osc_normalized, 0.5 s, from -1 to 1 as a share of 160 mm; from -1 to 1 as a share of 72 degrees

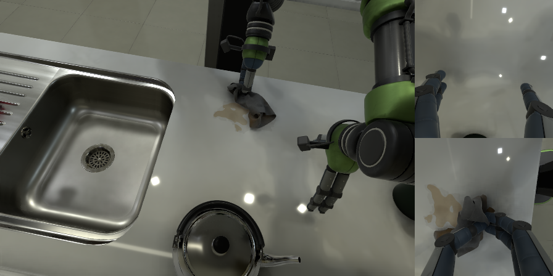R 363 52 918, 14 0 -99, -99 0 -14, 0, tips 0 -4 140, 12 8 144, -12 7 144. L 600 221 944, 0 0 -100, -100 0 0, 126, tips 0 75 145, 12 -74 147, -12 -74 147. Camera 849 -5 1410, -53 -3 -85, -17 98 6

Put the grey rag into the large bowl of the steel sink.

[0.059, -0.263, 0.002, 0.000, 0.000, 0.000, 1.00, 0.000, 0.000, 0.000, 0.000, 0.000, 0.000, 0.000, 0.000, 0.000, 0.000, 0.000, 0.000, 0.000, 0.000, 0.000, -1.00, 0.000, 0.000, 0.000, 0.000, 0.000, 0.000, 0.000, 0.000, 0.000]
